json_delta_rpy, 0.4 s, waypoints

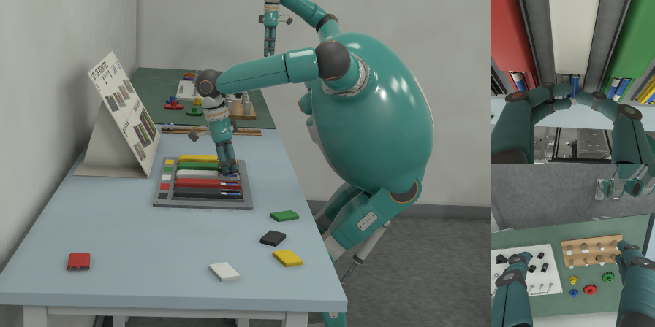R 283 -421 230, 0 0 -100, 0 100 0, 126, tips 0 -75 146, 12 74 147, -12 74 147. L 382 502 28, -27 -2 -96, 8 -100 -1, 4, tips 0 12 130, 12 -9 131, -12 -9 131. Base. Camera 347 2093 537, 0 -96 -29, -100 -2 6

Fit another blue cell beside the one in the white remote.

{"left": {"position": {"x": 0.0, "y": 0.0, "z": -0.1}, "rotation": {"roll": -0.3, "pitch": 0.3, "yaw": 0.0}, "grip": 0.10, "thumb": {"thumb_x": 0.0, "thumb_y": 3.0, "thumb_z": 0.0}, "index": {"index_x": 0.0, "index_y": -5.0, "index_z": -0.1}, "middle": {"middle_x": 0.0, "middle_y": -5.0, "middle_z": 0.0}}, "base": {"forward": 0.1, "left": -0.4, "turn_left": 0.0}}
